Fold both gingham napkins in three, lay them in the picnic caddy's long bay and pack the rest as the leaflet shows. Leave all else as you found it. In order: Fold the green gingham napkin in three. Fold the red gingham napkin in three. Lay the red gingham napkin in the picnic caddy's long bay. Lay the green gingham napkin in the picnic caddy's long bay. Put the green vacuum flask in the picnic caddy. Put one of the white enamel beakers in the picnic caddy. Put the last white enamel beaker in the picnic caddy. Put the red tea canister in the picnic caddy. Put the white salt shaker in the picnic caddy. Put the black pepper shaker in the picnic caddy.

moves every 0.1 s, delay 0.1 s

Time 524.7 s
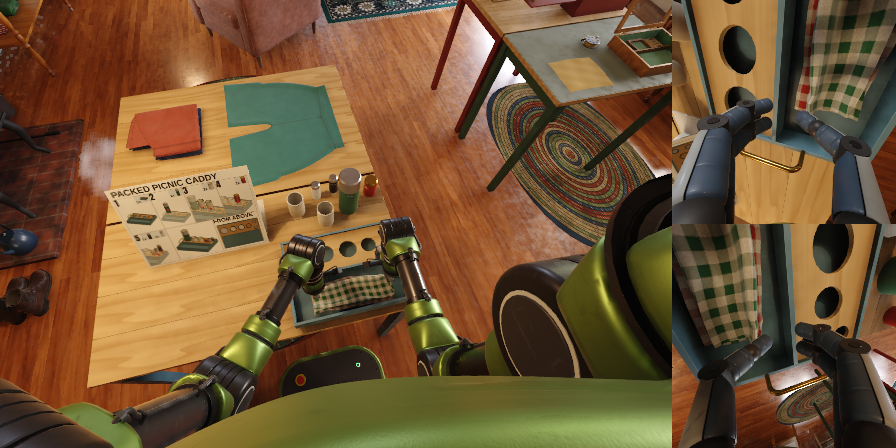C562 R539735338493595531479468592025t500478646i512520647m488521647e553656255 L483735326493595530521531407025t500522645i512480647m488480647e450655248

hold
hold
R500506492494500498500 L504506493495500499500
R500513485489500497500 L507514487490500497500
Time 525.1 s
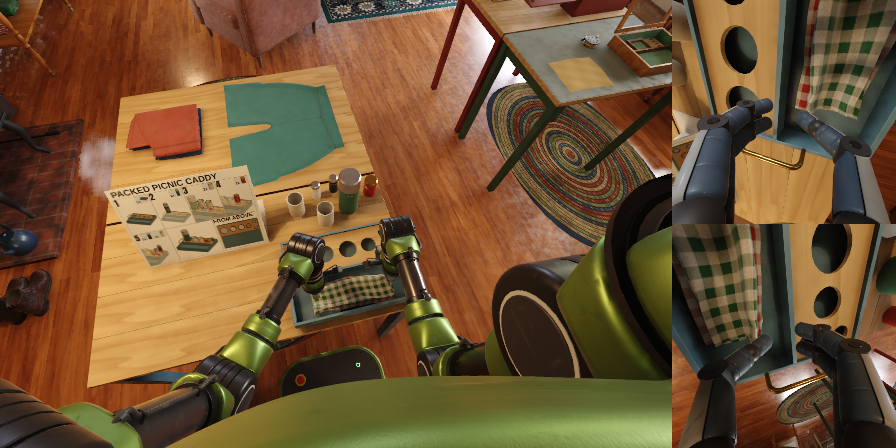C562 R539735338493595529478470593025t500478646i512520647m488521647e552656255 L483735325493595529522530407025t500522645i512480647m488480647e450655249

R500520480485500496500 L509521484485500496500
R500524481484500496500 L508525485484500496500
R500525484485500497500 L506525489485500496500
R500524488488500497500 L504523491488500497500
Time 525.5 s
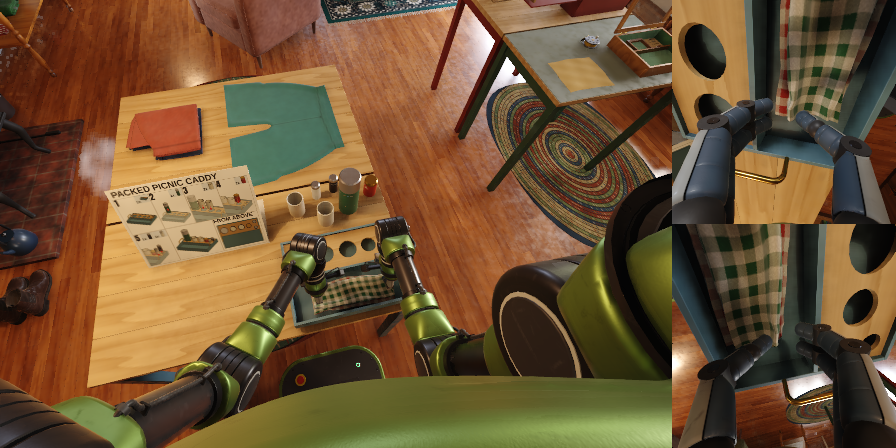C562 R539742332497599513477486596025t500478646i512520647m488521647e551656261 L486743321497599513522514403025t500522645i512480647m488480647e453653256

R501518488491500498500 L503517490491500498500
R502512487493500498500 L503512488493500498500
R503509486494500499500 L503509487494500498500
R502509487495500499500 L503509487495500499500
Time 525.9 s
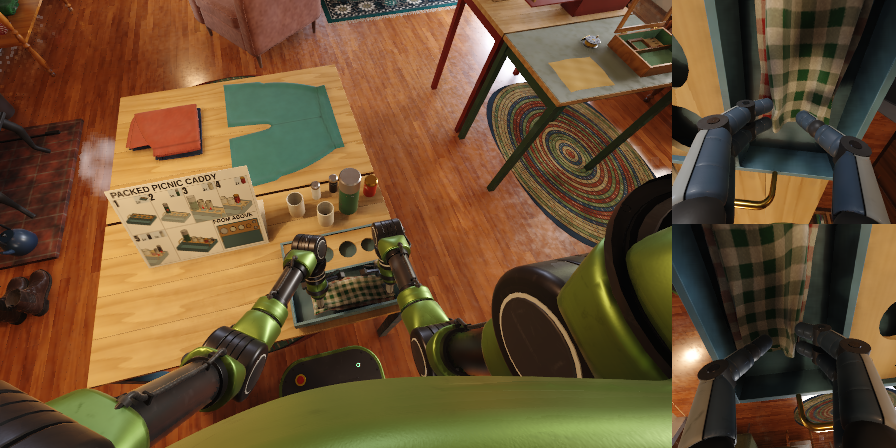C562 R540748328499600504477496597025t500478646i512520647m488521647e551656265 L487748317499600504523504403025t500522645i512480647m488480647e455652260

R502511490496500499500 L502511489496500499500
R501512493 L502512492
R501509495 L501509495
R500505497499500500500
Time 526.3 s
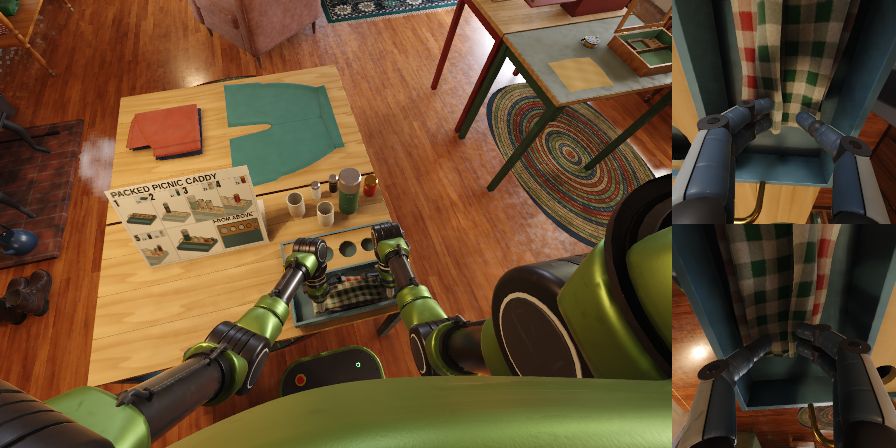C562 R540751325500600501477500597025t500478646i512520647m488520647e550656267 L487752314500600500523500403025t500522645i512480647m488480647e456651263

hold
hold
hold
hold
R499500503t500496500i500504500m500505500 L499501502t500504500i500495500m500495500
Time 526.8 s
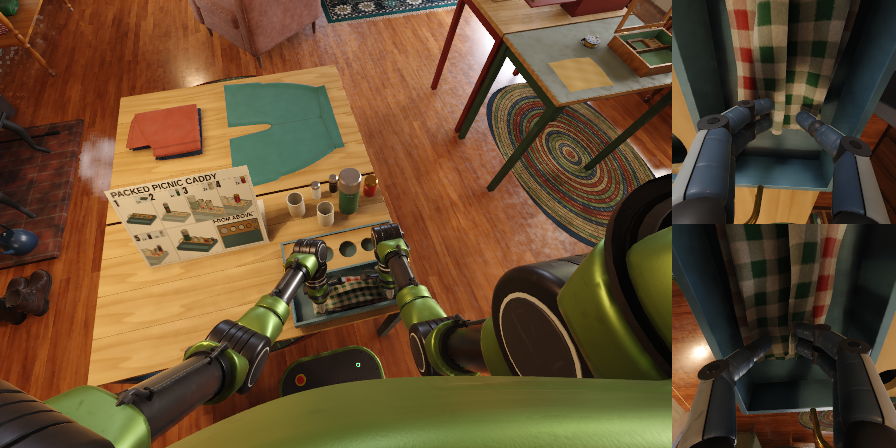C562 R540752325500600500477500597025t500478646i512520647m488520647e550656267 L488752314500600500523500403025t500522645i512480647m488480647e456651263

R498501507501500500500t500488500i500513500m500515500 L499501506t500513501i500484500m500485500
R498502511502500500500t500486500i500516500m500520499 L499501508501500501500t500513500i500481499m500482499
R498502511i500514500 L499501508i500489500m500487500
R498501508i500510500m500506500 Li500497500
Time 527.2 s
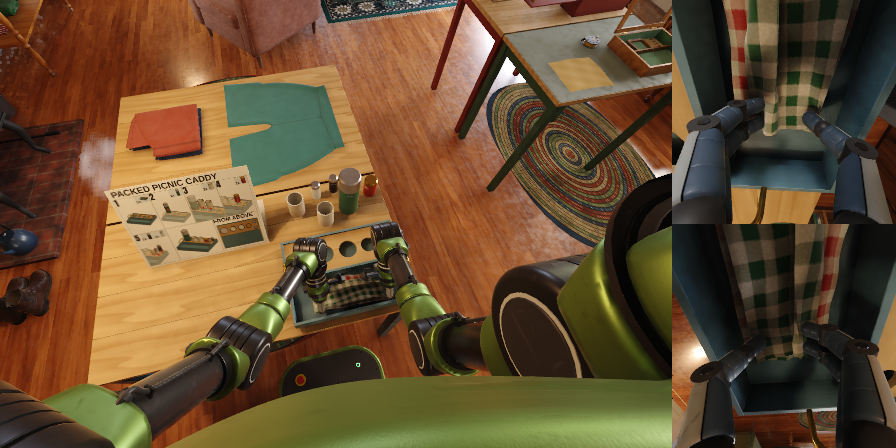C562 R540752328500600501477499597049t500467646i512532647m488535646e550655270 L487752316500600500523501403051t500533646i512465646m488466646e457650265

R499499503501501500500i500507500 L499498502501500500500m500497500
R499494500503501501500 L500493500503500501500i500502500
R499487499506500501500m500499500 L500486498506500501500m500499500
R500477498510500502500i500501500m500498500 L500477498510500502500t500499500i500501500m500499500
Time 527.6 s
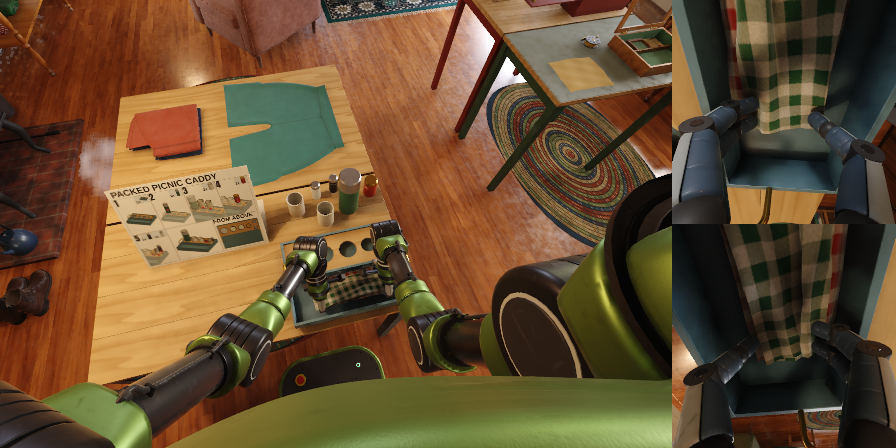C562 R539752329499600503478497597058t500464646i512539646m488538646e550656268 L487751317499600502523503403055t500536645i512465646m488463646e456651263

R500469499513500503500i500497500m500498500 L499469498513500503500t500496500i500503500m500503500
R500465500515500504500i500496500m500498500 L499466500516500503500t500500501i500500501
R499466503516500504500 L499467502516500504500t500501500i500499500
R499475503512500502500 L499476502512500503500i500499500
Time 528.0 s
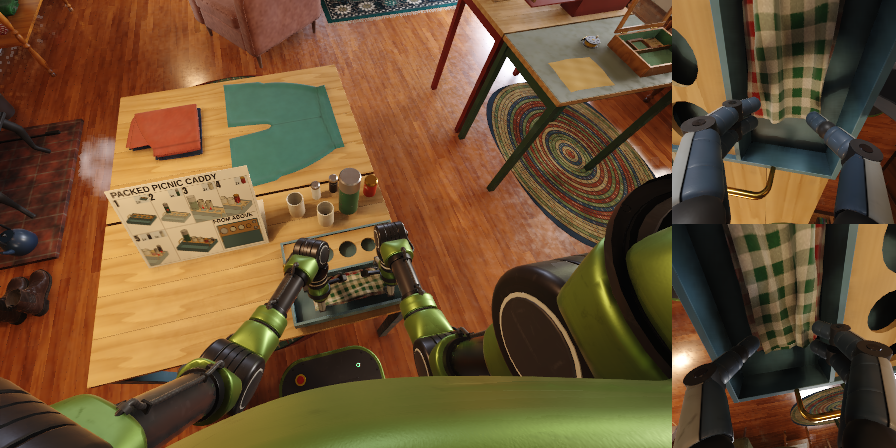C562 R539742330496598517478483596056t500464646i512537646m488536646e552656255 L487742318496599517522517404052t500534646i512466647m488465646e452654250

hold
L500494501
hold
hold
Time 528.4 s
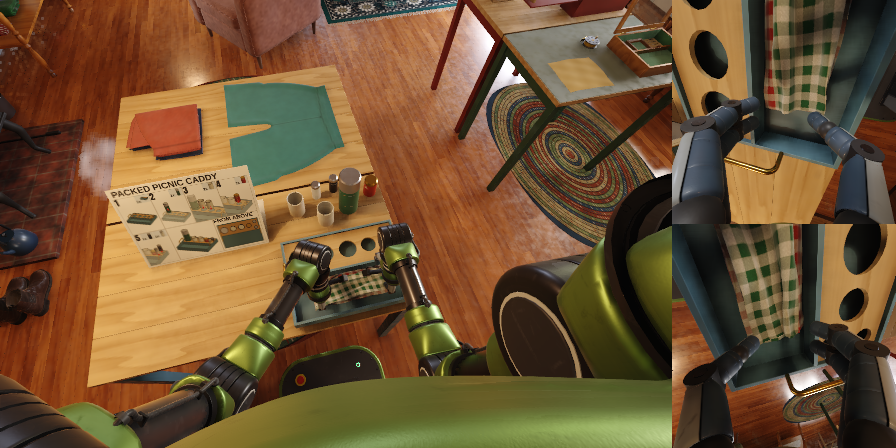C562 R539738331495597525478475594055t500464646i512536646m488536646e553656252 L487738319494597524522525406053t500535645i512466647m488465646e450655247

hold
hold
hold
hold
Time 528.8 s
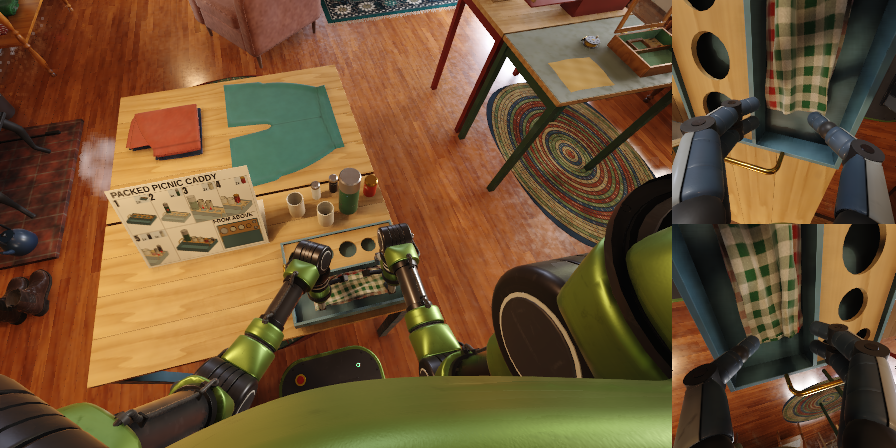C562 R539738331495597525478475594055t500464646i512536646m488536646e553656252 L487737319494597524522525406053t500535645i512466647m488465646e450655247

L499500498
R500499499
hold
L500499499
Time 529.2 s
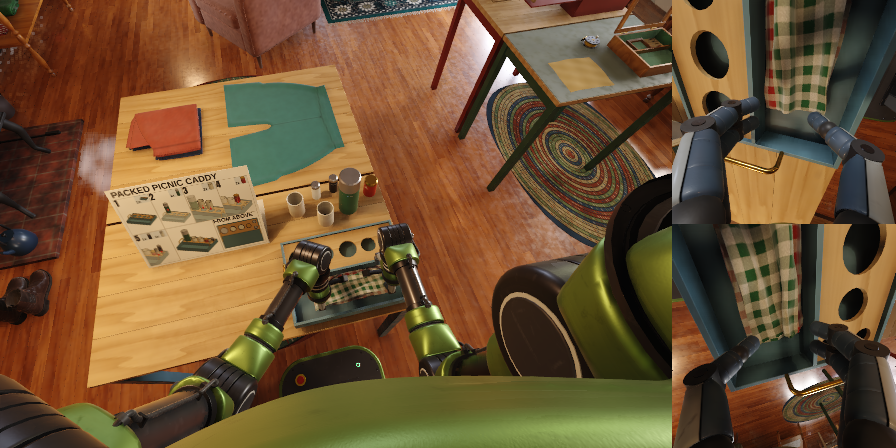C562 R539737331495597525478475594055t500464646i512536646m488536646e553656252 L487738318494597524522525406053t500535645i512466647m488465646e450655247

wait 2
R497509502496500500500t500509500i500492500m500492500 L503509503495500499500t500492500i500509500m500508500
R495519505491500499500t500512500i500488500m500488500 L506518507490500497500t500488500i500512500m500512500
R494526507487500498500t500512500i500488500m500488500 L507525509487500496500t500488500i500512500m500512500
R495527506486500497500t500508500i500488500m500488500 L507526508487500496500t500499500i500501500m500501500
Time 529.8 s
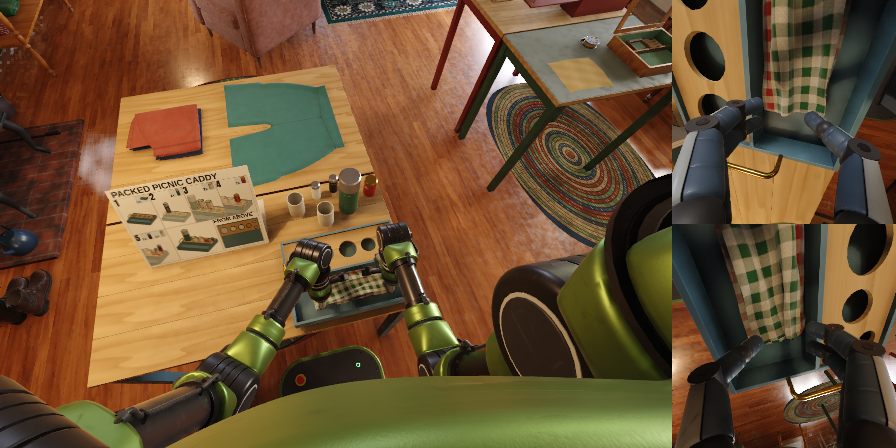C562 R538741332495598520478480596038t500472646i512528647m488528647e552656260 L488741320495598519522519404036t500527645i512474647m488473646e453653255

R497525502488500497500t500506500i500495500m500495500 L505525504489500497500t500493498i500506498m500505499
R499522498491500498500t500504500i500495500m500495500 L503522499492500498500t500497500i500504500m500503500
R500519495t500507498i500496499m500496499 L502519496t500496500m500504500
R501516495t500501500i500498500m500498500 L501516496i500501500m500501500
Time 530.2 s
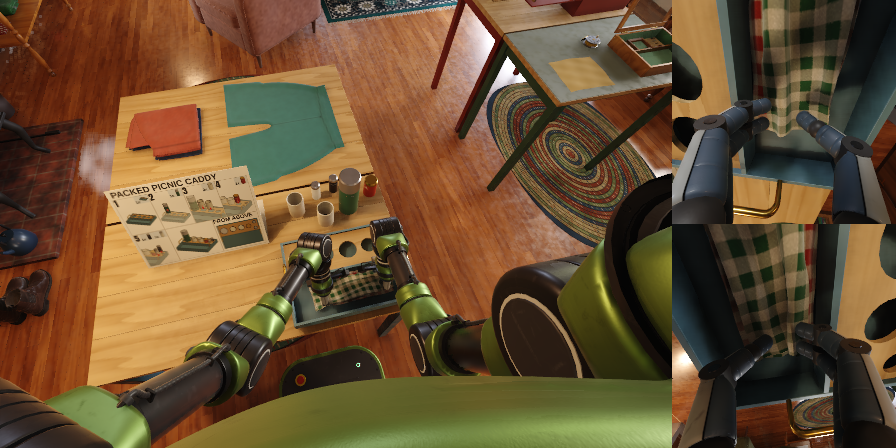C562 R537749332498600507478493597023t500480646i512520647m488520647e550655268 L490749320498600507522507403025t500521645i512480646m488478646e457650264

R501511497i500499500m500499500 L500511497t500489496i500508497m500509497
Lt500499500i500501500m500502500
Rt500499500 Lt500497500i500503500m500503500
R500502499 L499501500t500505503i500497502m500498502
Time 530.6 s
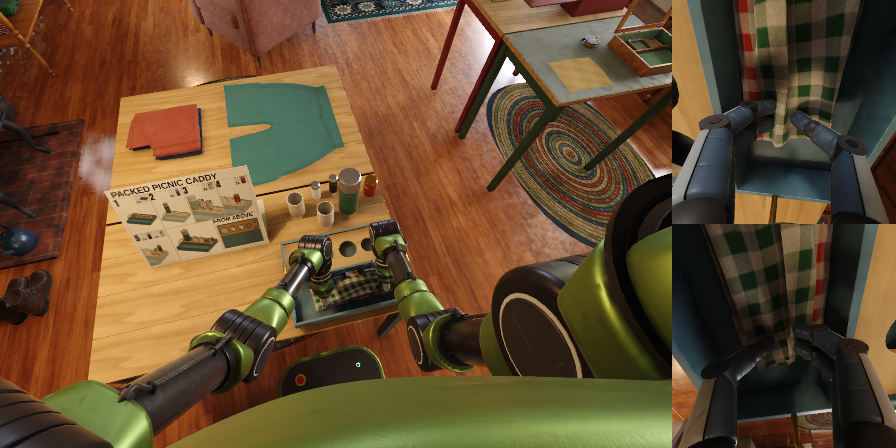C562 R538753332498600506478494597019t500482645i512518646m488517646e550655271 L490753320499600506523506403016t500516644i512483646m488483645e459649268

Rm500501501 Lt500504502i500498501
Lt500505502
Lt500505501
Rt500498501 Lt500505501
R500502498t500491501i500507501m500509501 L500501497t500511501i500495500m500494500
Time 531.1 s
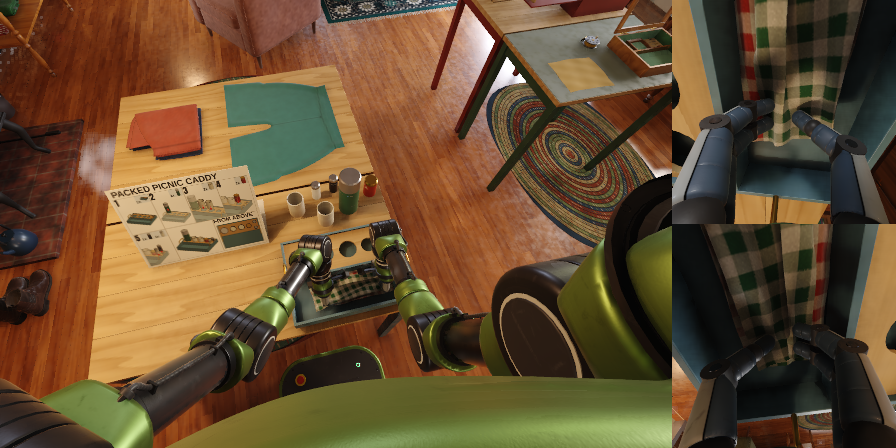C562 R538753332498600506478494597019t500482645i512518646m488517646e550655271 L490753321499600506523506403020t500518645i512481647m488482647e459649268

R502503494499499500500t500481501i500518501m500520501 L500502493499500500500t500520501i500487500m500485500
R504503490t500478500i500521500m500522500 L501502490t500521500m500484499
R504503489t500479500i500519499m500521500 L500503489498500500500t500519500m500486499
R504503491499500499500t500482500i500513499m500514499 L500503491t500514500m500489500
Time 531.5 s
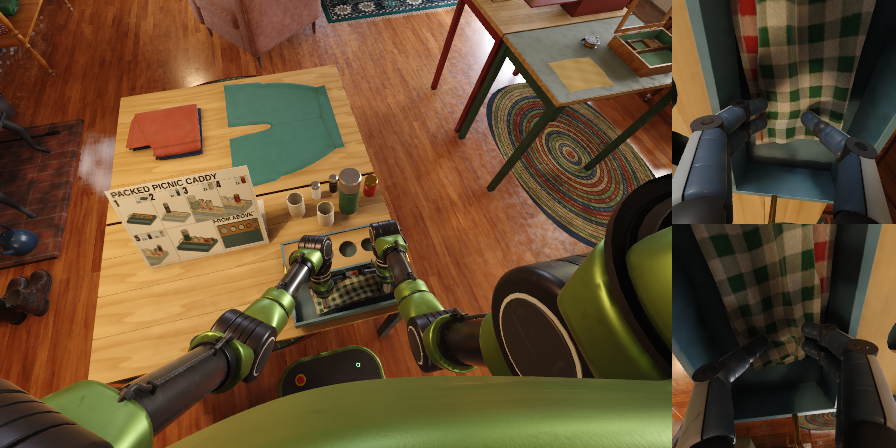C562 R538753330498600505477495597047t500469645i512533647m488533647e550656269 L490753319499600505523505403046t500533645i512471647m488470646e458649267

R503503494t500487500 Lt500509500m500493500
R502500497500500500500t500500501i500499500m500500499 L499500496t500505501
R501493498502500500500t500518498i500486499m500486499 L499493497502500500500t500502501m500499500
R501484499504500501500t500529494i500477497m500477497 L499484498505500501500t500499501m500501500
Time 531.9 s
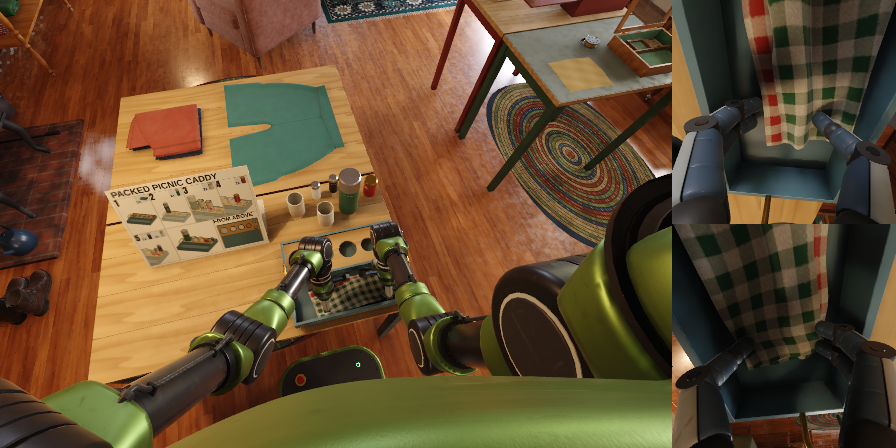C562 R539753329499600504477496597063t500460645i512539646m488541646e550656268 L490753318499600503523504403059t500541645i512469647m488462646e458650266

R500474499509500502500t500527493i500479496m500479497 L500474499509500502500t500497501m500504501
R499466500512500503500t500493503i500502502m500501502 L499466501512500503500t500493500m500506501
R498463502515500503500t500482505i500512503m500511503 L498463503515500504500t500493500
R497465505516500503500 L497465505515500503500t500494500m500503500
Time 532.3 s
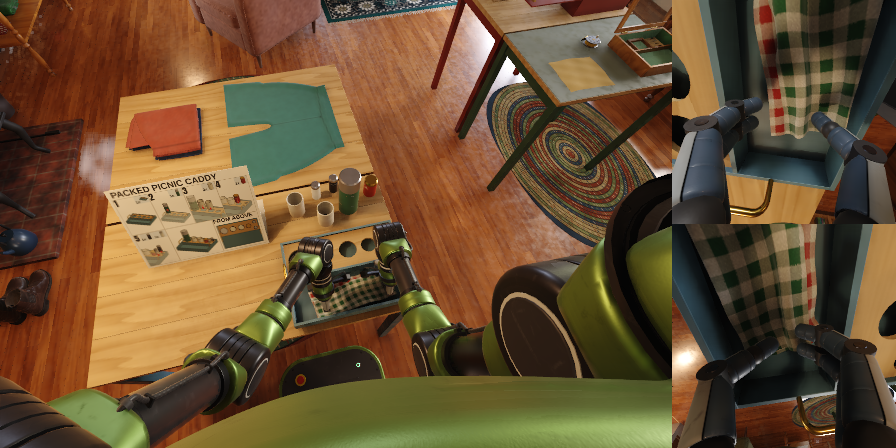C562 R539745329497599513477486596029t500478643i512524645m488525645e552656258 L490745318497599513523513403053t500537646i512469647m488466647e454653254

R497475505t500492501 L498476505511500502500t500497500
hold
R499495502503500501500 L499495502503500501500
hold
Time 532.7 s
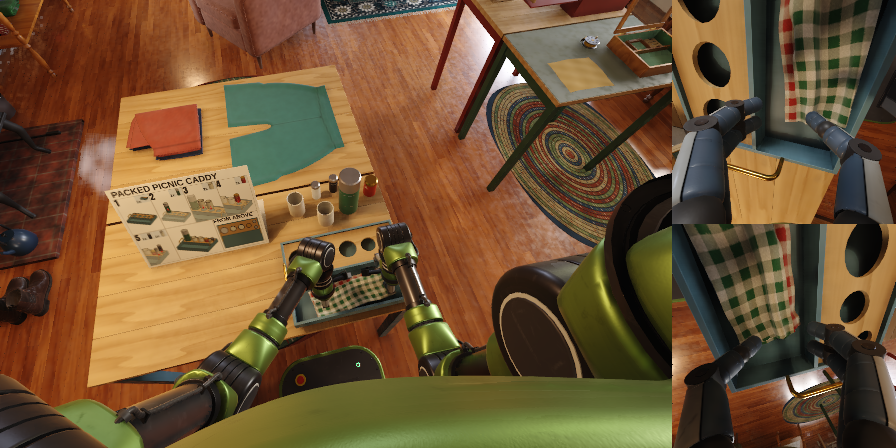C562 R538737332495597525478475594050t500466645i512533647m488533647e553656253 L490737321495597524522525406048t500533646i512469647m488468647e452655250

L500499499
hold
R501495499502501500500 L499496498
R501483501507502502500 L497484497501500499500
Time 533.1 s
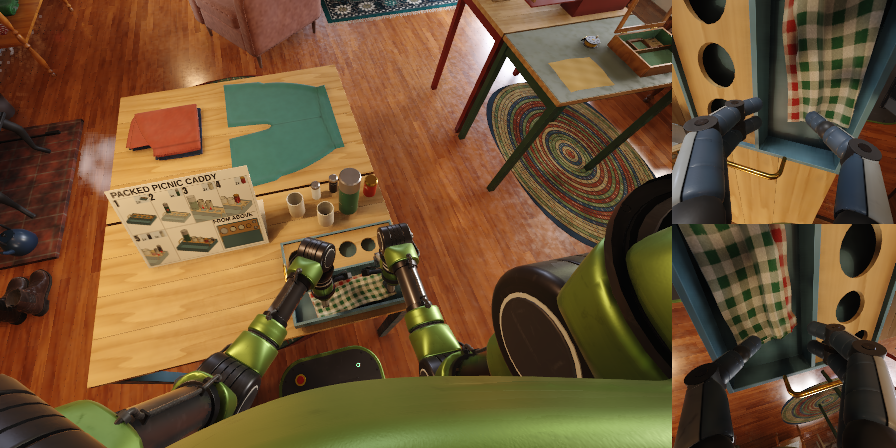C562 R538737331494596526478474594051t500466645i512533647m488533647e553656251 L490737320494597525522526406048t500533646i512469647m488468647e452655249

R502470507510507504500 L488473495503500498500
R502462520509516507500 L469468489508501495500
R502459532506524510500 L450467484513502492500
R502460541503530512500 L437469480517502489500
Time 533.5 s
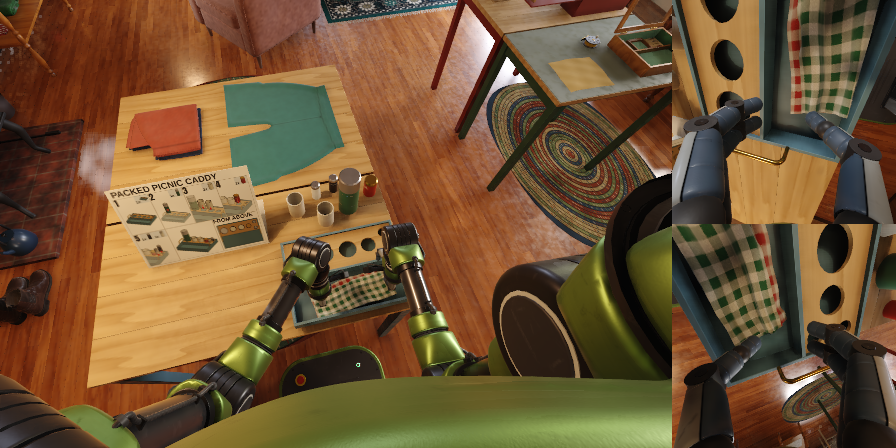C562 R539729335492594535489465593051t500466645i512533647m488533647e553655249 L484729319498596530522529407048t500533646i512469647m488468647e446656238

R503462545501533513500 L436474480517502489500
R503463546500534513500 L448484483515501491500
R503464546499534513500 L464494488511501495500
R503464546497534513500 L481500493
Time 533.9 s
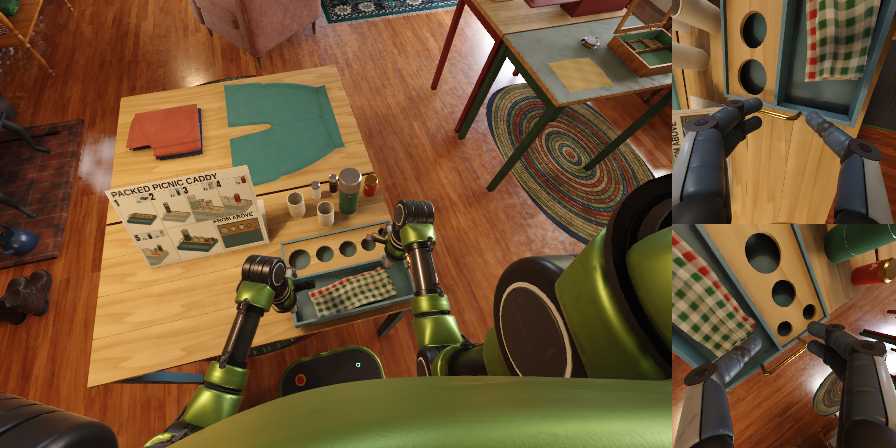C562 R540716350493592539528465589051t500466645i512533647m488533647e552656260 L467722314510589545525542413048t500533646i512469647m488468647e442655219

R503464546495534513500 L491501497
R502465546494534512500
R501465546492534511500
R500464547490535510500
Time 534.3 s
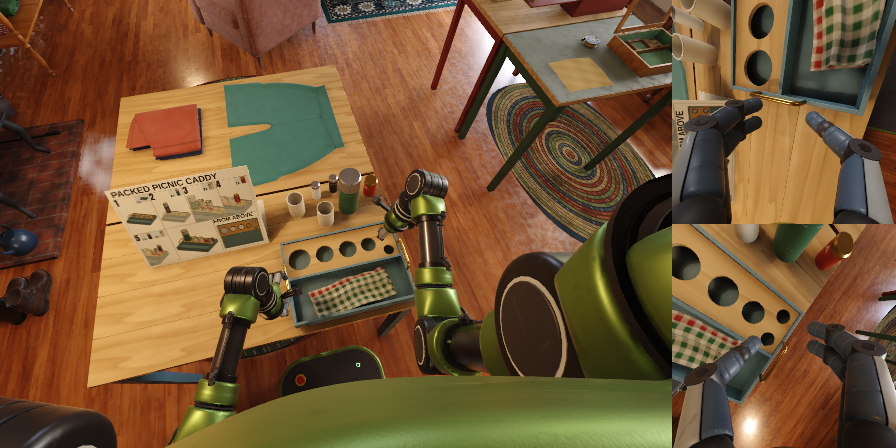C562 R541705365495593536563475573051t500466645i512533647m488533647e552655273 L463722313511587548525545414048t500533646i512469647m488468647e442654216

R500463547488535510500
R501464547487535509500
R502465547487536507500
R502464547487536506500
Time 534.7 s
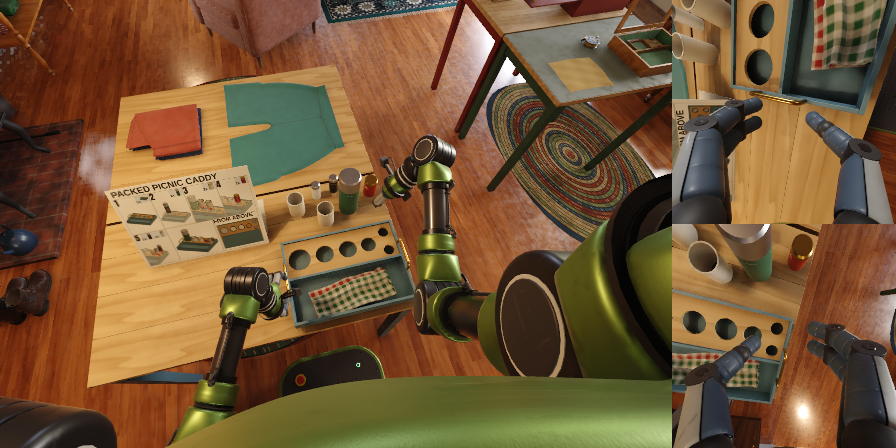C562 R541694380497597525589491545051t500466645i512533647m488533647e554651291 L463722313510587549525545414048t500533646i512469647m488468647e442654216

R501467544486535504500
R501476538483530502500
R501486529483523501500
R500493517487514500500
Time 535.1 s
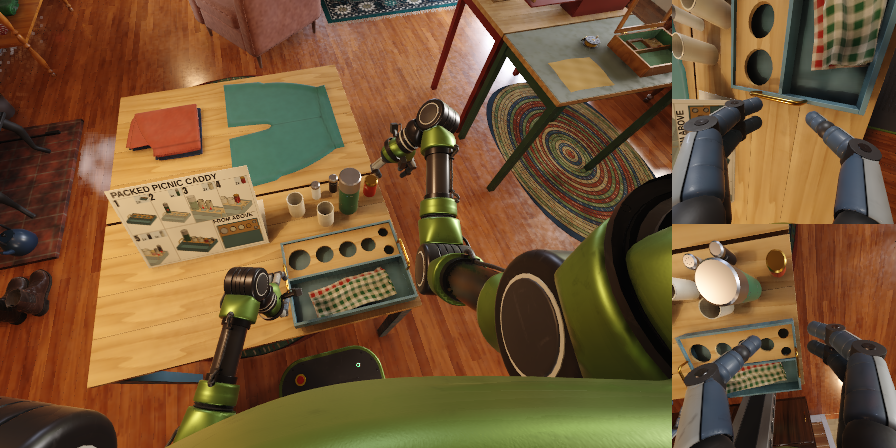C562 R542685393500600509599499511051t500466645i512533647m488533647e554643307 L463722313510587549525545414048t500533646i512469647m488468647e442654215

hold
hold
hold
hold
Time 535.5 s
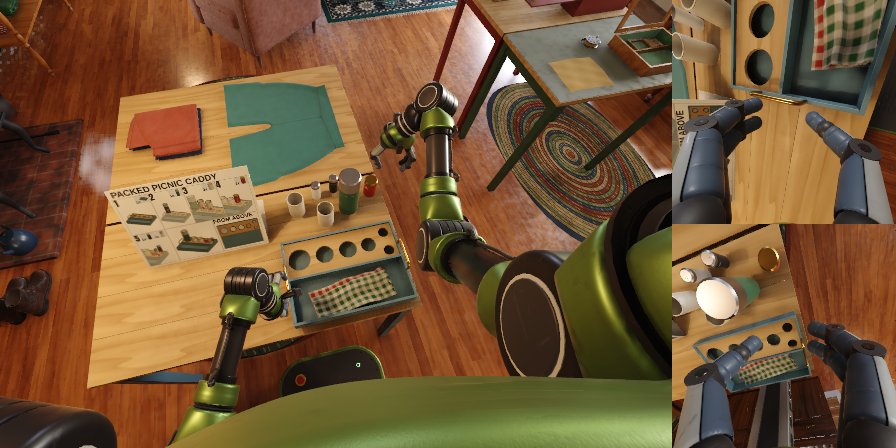C562 R542684396500600500600500502051t500466645i512533647m488533647e555641311 L463722312510587548525545414048t500533646i512469647m488468647e442654215

R500499499
hold
hold
R500500500 L500500500
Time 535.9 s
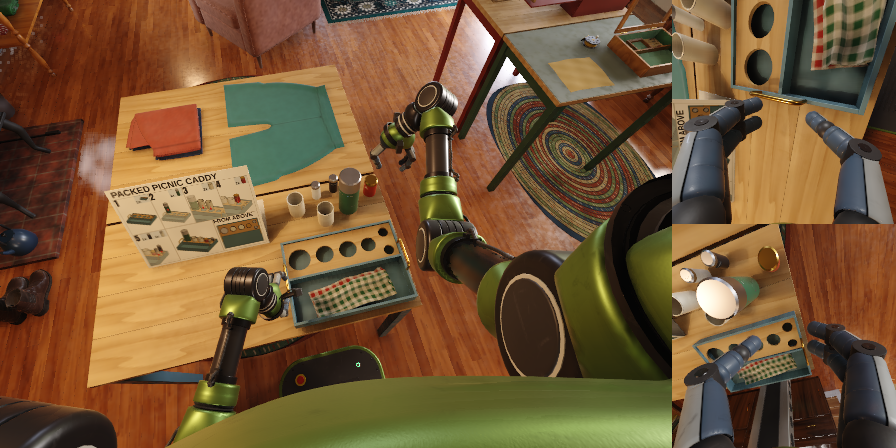C562 R542684396500600500600500502051t500466645i512533647m488533647e555641311 L463722313510587549525545414048t500533646i512469647m488468647e442654215

L500500500
hold
R500499499
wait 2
B501502500
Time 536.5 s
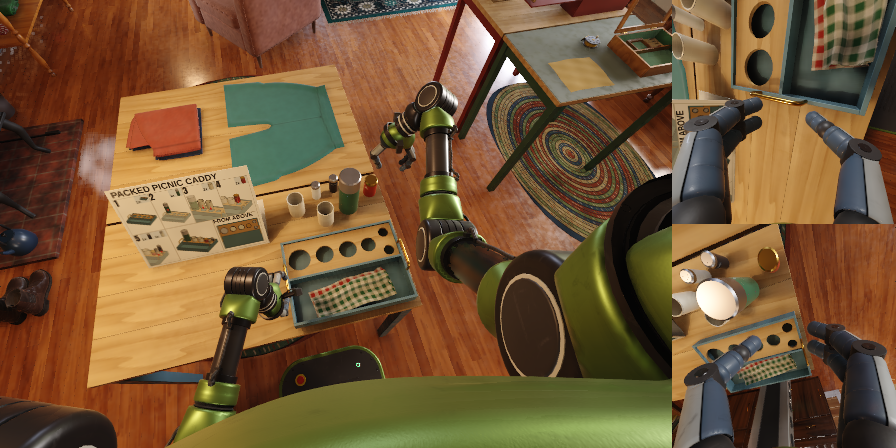C562 R542684397500600500600500502051t500466645i512533647m488533647e555640312 L463722313510587549525545414048t500533646i512469647m488468647e442654216

B506510500
B513523500
L496500500500500499500 B520536500
B523543500
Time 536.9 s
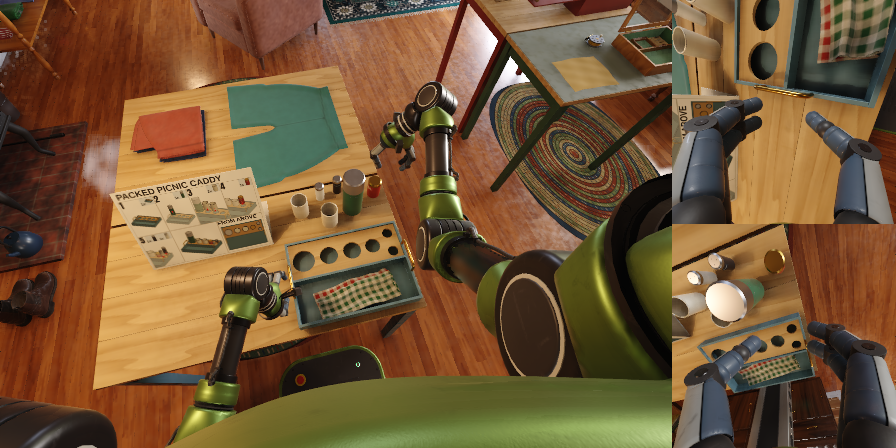C562 R539684397499600500600501502051t500466645i512533647m488533647e550640313 L460722313510587549525545414048t500533646i512469647m488468647e438654217

B524543500
B521537500
B514526500
B506512500
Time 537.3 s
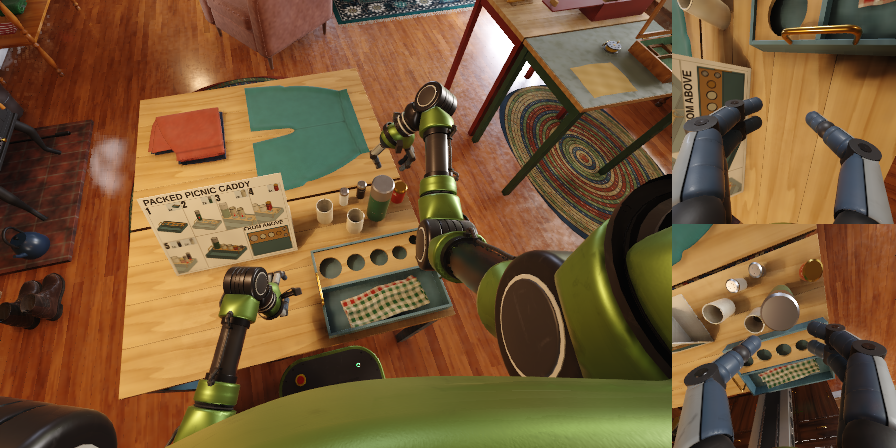C563 R544684396501600500600499502051t500466645i512533647m488533647e559640310 L465723312512587548525544414048t500533646i512469647m488468647e447654214

hold
hold
hold
hold
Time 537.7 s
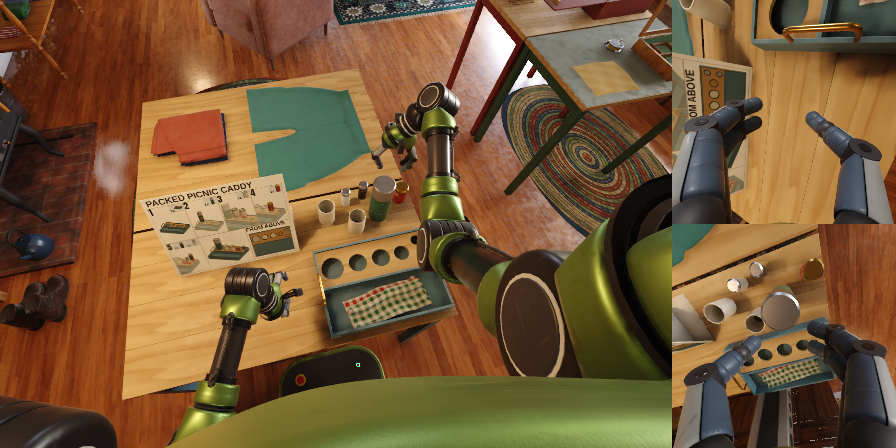C562 R541684397500600500600500502051t500466645i512533647m488533647e552641312 L462722313510587549525545414048t500533646i512469647m488468647e440654216

hold
hold
hold
L502499498
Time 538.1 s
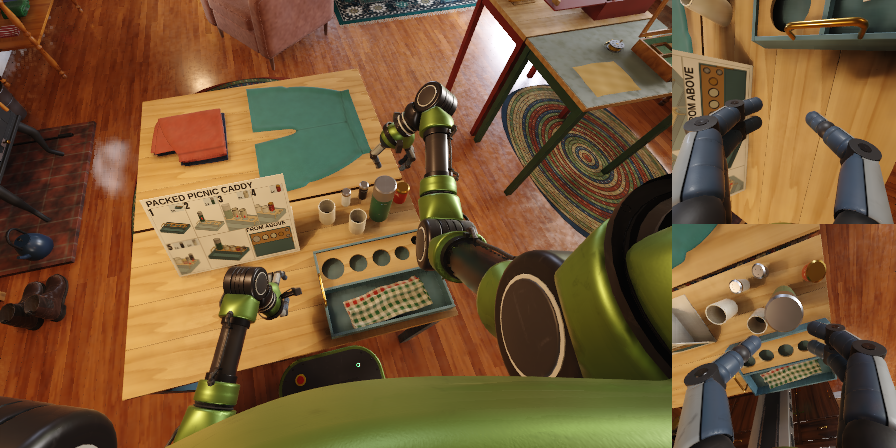C562 R542684396500600500600500502051t500466645i512533647m488533647e556640311 L463722313511587548525545414048t500533646i512469647m488468647e443654215

hold
hold
hold
hold
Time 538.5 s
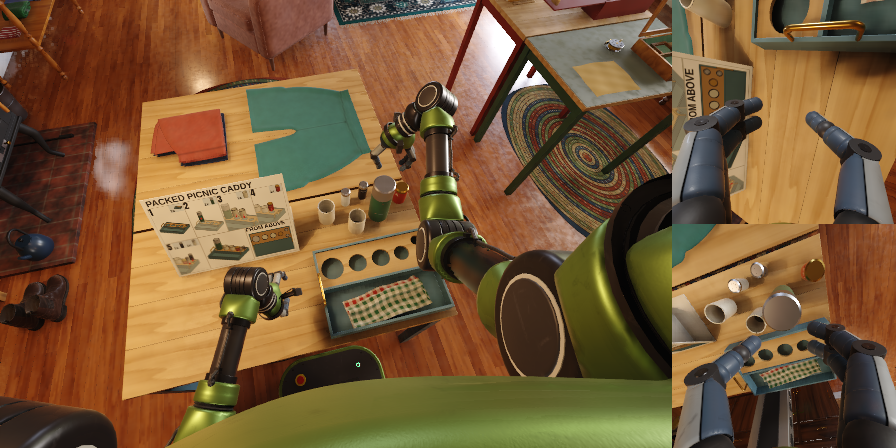C562 R542684397500600500600500502051t500466645i512533647m488533647e554640312 L462722313511587549525545414048t500533646i512469647m488468647e442654216

hold
R499501499 L499501499
R500506498e500507501 L500507498e500508501
R501516498e500516501 L501516498e500517501
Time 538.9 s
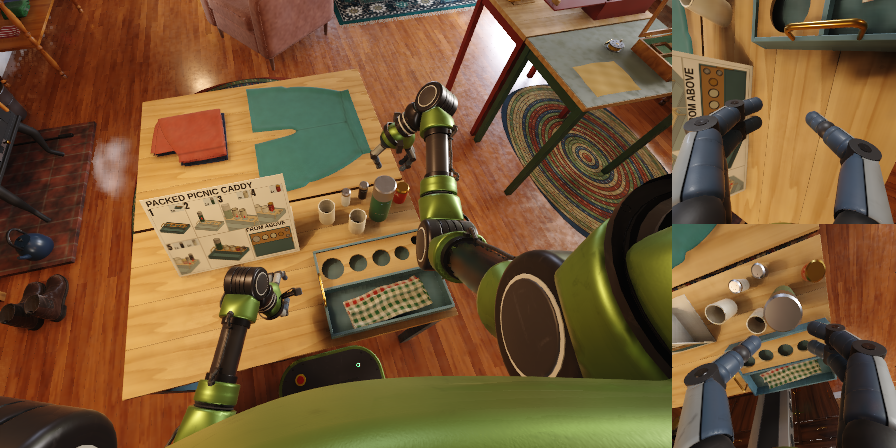C562 R542685397500600500600500502051t500466645i512533647m488533647e555640311 L463723313511587549525545414048t500533646i512469647m488468647e442654216

R500525498e500524501 L500525499e500525501
R500531499e500527500 L500532499e500528502
R499532499e500528500 L499532500e500528502
R500529499e500527501 L500530499e500528501
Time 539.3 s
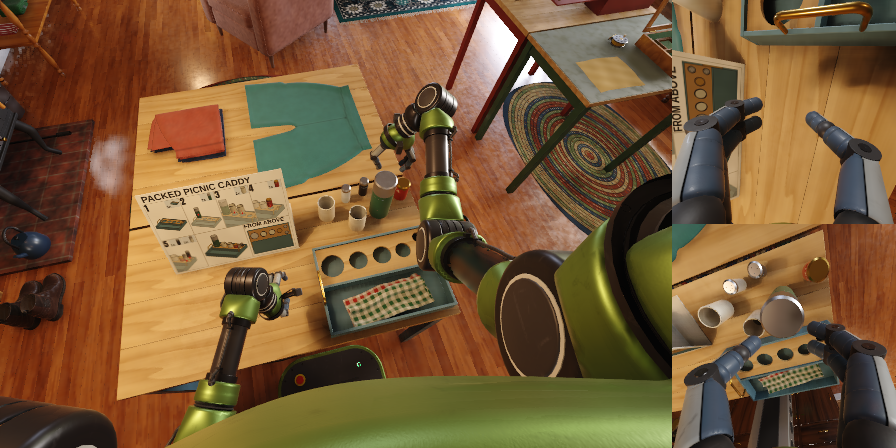C562 R542686397500600500600500502051t500466645i512533647m488533647e555641311 L463724313511587548525545414048t500533646i512469647m488468647e442654216

R500526499e500527501 L500526499e500528501
R500520499e500527502 L500520499e500528500
L500512499
hold
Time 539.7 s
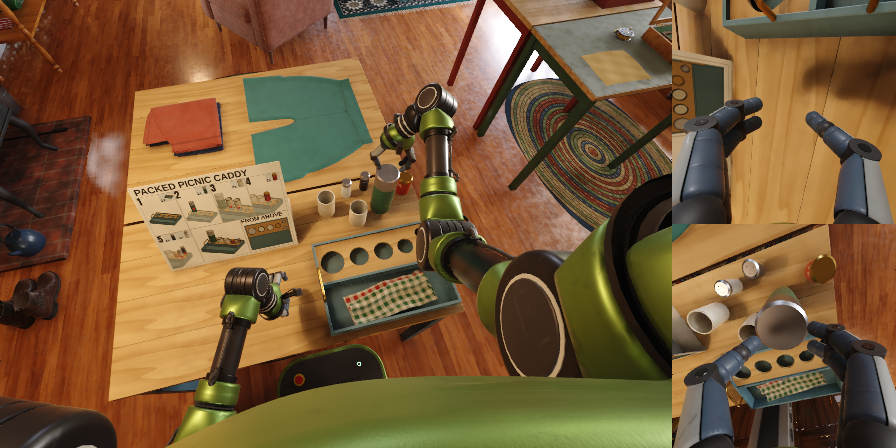C562 R542685397500600500600500502051t500466645i512533647m488533647e555640312 L463722313511587549525545414048t500533646i512469647m488468647e442654216

hold
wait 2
Rt500499500i500501500m500501500
Rt500491500i500509500m500509500
Rt500482500i500518500m500518500
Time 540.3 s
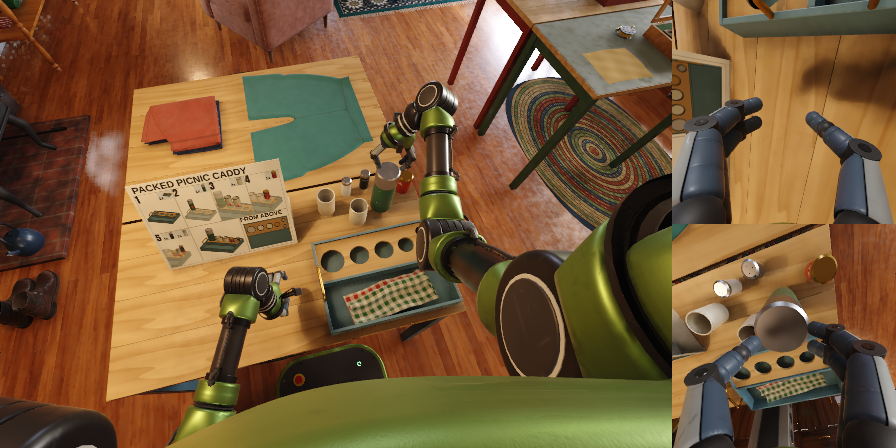C562 R542684397500600500600500502052t500465645i512534647m488534647e555640312 L463722313511587549525545414048t500533646i512469647m488468647e442654216

Rt500479500i500522500m500522500
hold
Rt500492500
hold
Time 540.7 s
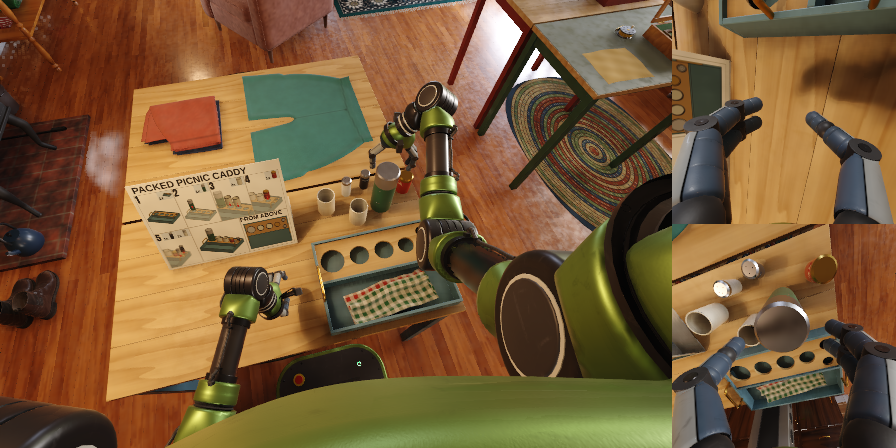C562 R542684397500600500600500502095t500444646i512556647m488556647e555640312 L463722313511587548525545414048t500533646i512469647m488468647e442654216

Ri500501500m500501500
hold
R499505499
R498514499
R497521499
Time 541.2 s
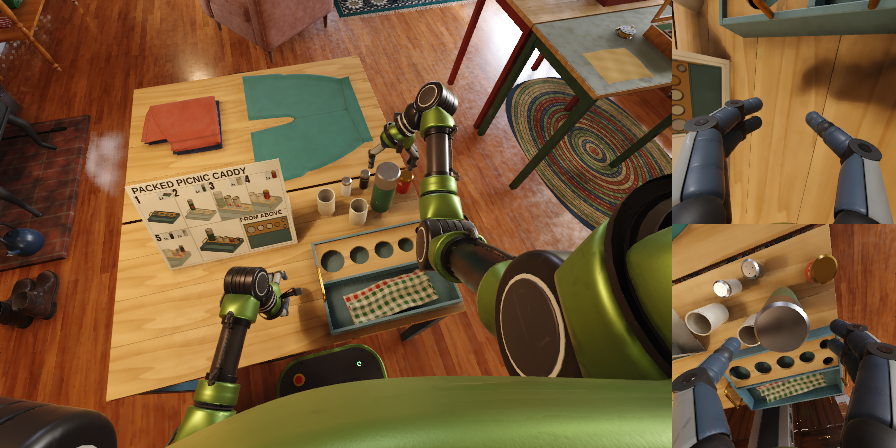C562 R542685397500600500600500502098t500442646i512557647m488557647e555640312 L463722313511587549525545414048t500533646i512469647m488468647e442654216

R498524500
R500523500
R501522500
R501517499
